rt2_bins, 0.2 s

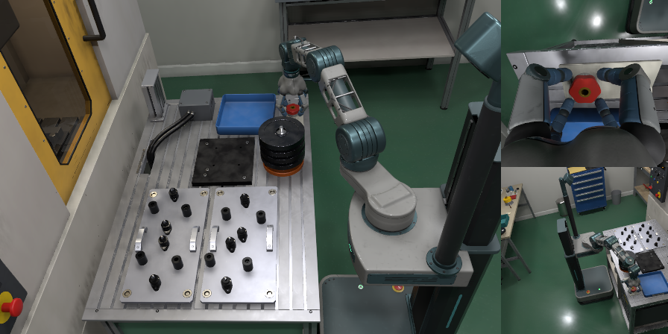R 347 -607 33, 0 0 -100, 73 69 0, 66, tips 0 -42 158, 43 0 158, 0 43 157, -43 0 157. Base. Camera 304 899 1203, 11 -70 -70, -99 -7 -9

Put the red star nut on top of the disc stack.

0 128 128 128 128 128 128 163 128 129 128 128 128 128 128 128 128 128 128 128 128 128 128
